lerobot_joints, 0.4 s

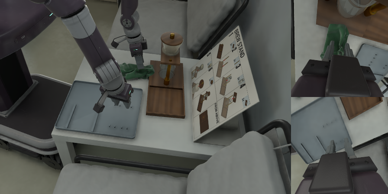R joints -4 46 28 80 46 26 -127, 503 -90 133, 8 32 -94, 100 -2 8, 31. L joints 3 65 3 111 1 -13 17, 463 211 65, 25 2 -97, 35 -93 8, 34. Torso joints 482. Base. Camera 743 -652 844, -18 65 -74, 94 34 6
{"right_j1.pos": -3.6, "right_j2.pos": 46.2, "right_j3.pos": 28.2, "right_j4.pos": 80.2, "right_j5.pos": 45.7, "right_j6.pos": 26.4, "right_j7.pos": -127.3, "right_grip.pos": 33, "left_j1.pos": 3.1, "left_j2.pos": 64.6, "left_j3.pos": 3.0, "left_j4.pos": 110.7, "left_j5.pos": 1.0, "left_j6.pos": -13.0, "left_j7.pos": 17.2, "left_grip.pos": 36, "t1.pos": 481.8, "forward.pos": 0.0, "left.pos": 0.0, "turn_left.pos": 0.0}

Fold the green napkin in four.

{"right_j1.pos": -7.3, "right_j2.pos": 44.5, "right_j3.pos": 28.7, "right_j4.pos": 84.0, "right_j5.pos": 44.2, "right_j6.pos": 22.0, "right_j7.pos": -121.8, "right_grip.pos": 36, "left_j1.pos": 3.5, "left_j2.pos": 59.8, "left_j3.pos": 4.1, "left_j4.pos": 115.7, "left_j5.pos": 1.0, "left_j6.pos": -11.9, "left_j7.pos": 30.4, "left_grip.pos": 36, "t1.pos": 481.7, "forward.pos": 0.0, "left.pos": 0.0, "turn_left.pos": 0.0}
